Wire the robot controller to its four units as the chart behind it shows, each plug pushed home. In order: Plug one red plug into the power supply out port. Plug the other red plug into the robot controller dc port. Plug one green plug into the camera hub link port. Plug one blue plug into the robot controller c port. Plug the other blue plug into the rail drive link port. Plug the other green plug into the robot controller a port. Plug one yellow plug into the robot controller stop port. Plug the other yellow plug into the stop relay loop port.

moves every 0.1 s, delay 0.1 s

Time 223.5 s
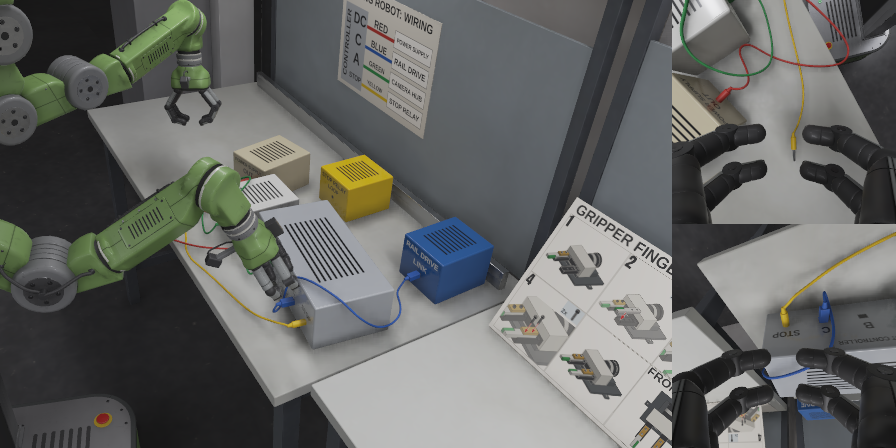C536 R487695475548587513473501596020t518482631i518518631m482518631r482482631e391677451 L420691618504598481400504498030t519523631i518477630m482477631r482523631e370646571

L494542507500496503500e501521503
L498544501
L499543498
L500537498
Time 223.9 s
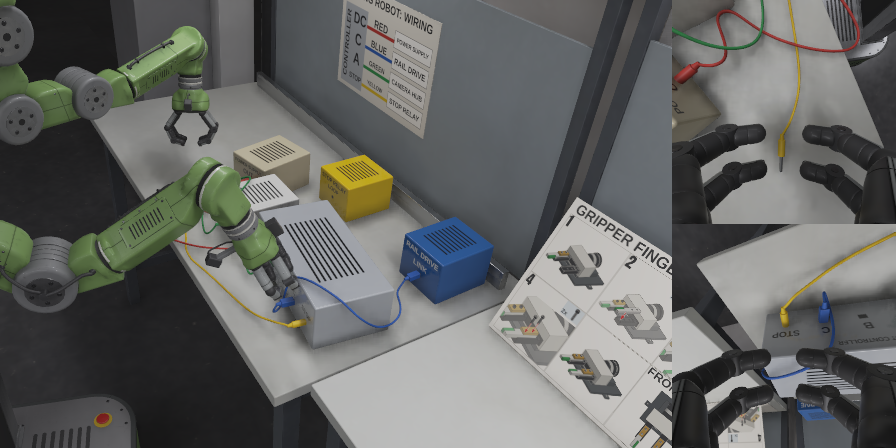C536 R487696475548587512473501596020t518482631i518518631m482518631r482482631e391678451 L418710622501598479400499492030t519523631i518477630m482477631r482523631e370654574

L500527498
L500517498
L500508498
hold
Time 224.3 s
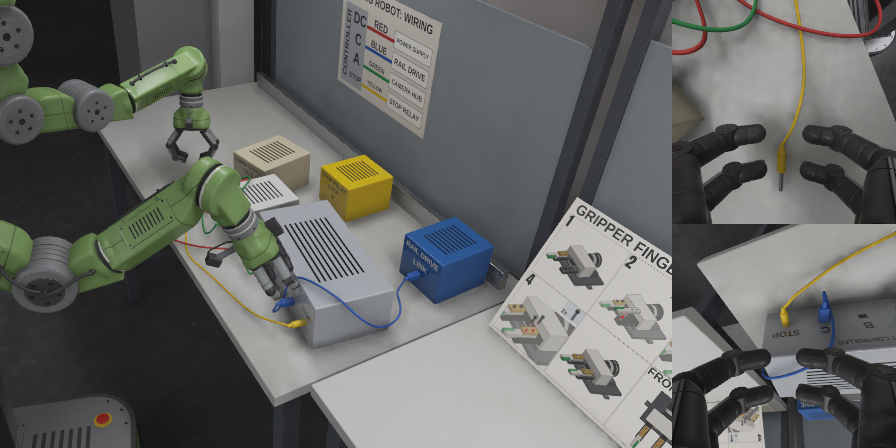C536 R487696476548587512473501596020t518482631i518518631m482518631r482482631e391678451 L418721622501598480400500493030t519523631i518477630m482477631r482523631e370661573

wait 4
L500499499
R499499499
hold
hold
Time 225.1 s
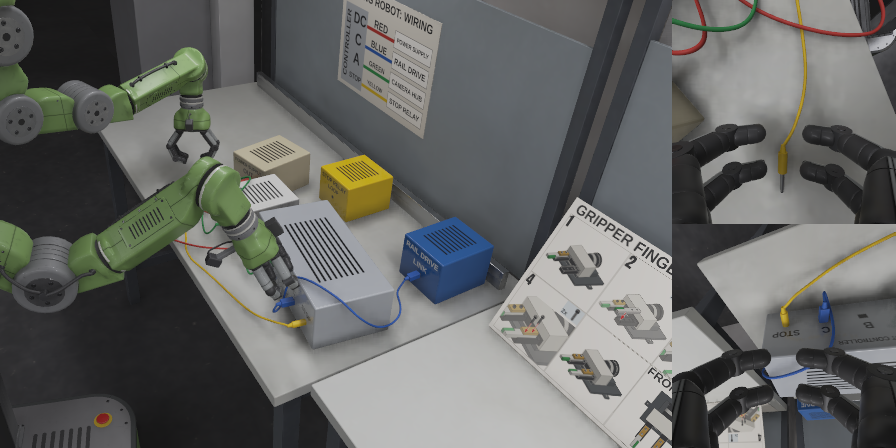C536 R487695475548587512473501596020t518482631i518518631m482518631r482482631e391678451 L418721621501598480400500493030t519523631i518477630m482477631r482523631e370661573

hold
L500504499t500496500i500505500m500505500r500495500
L500510499
L499517499t500496500i500505500m500505500r500495500
L499522500t500501500i500501500m500501500r500499500
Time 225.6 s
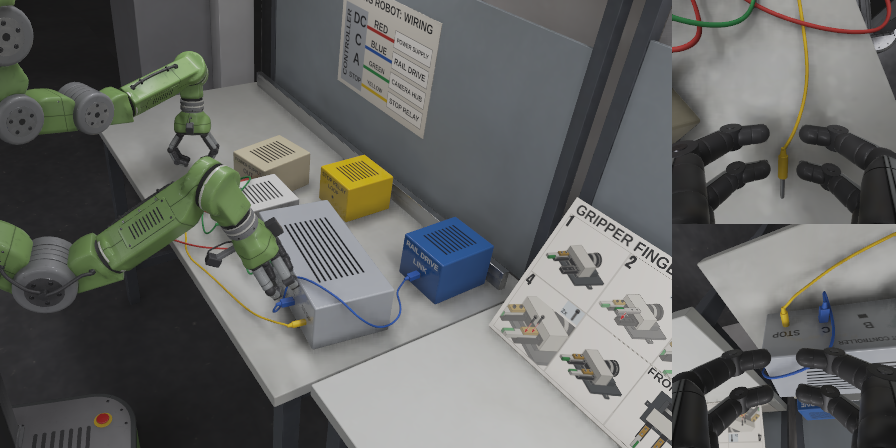C536 R487695475548587512473501596020t518482631i518518631m482518631r482482631e391678451 L419724621501598480400500493023t519519631i518481630m482481631r482519631e370662573

L499521500t500498498i500505498m500505497r500495497
L500517499t500500499i500501500m500501500r500499500
L500512499t500499499i500503499m500503499r500497499
L499507499t500496499i500507498m500507498r500493498
